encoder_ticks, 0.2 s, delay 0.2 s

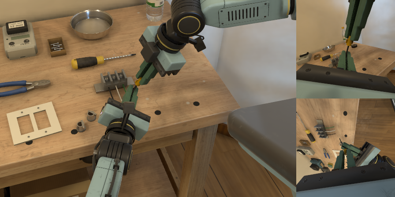R joints -21 130 22 106 120 -52 150, 482 -343 184, 41 13 -90, -80 54 -29, 9. L joints 86 -15 -105 55 88 14 160, 509 -336 129, 31 -95 0, -85 -28 -44, 3. Torso joints 210. Camera 166 287 813, 30 -64 -71, -89 -45 2
1813,3523,2297,3249,3417,1456,3749,9,3022,1873,852,2676,3048,2210,3872,3,210

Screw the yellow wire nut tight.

1810,3524,2299,3246,3417,1456,3748,26,3020,1873,854,2675,3050,2210,3866,0,210
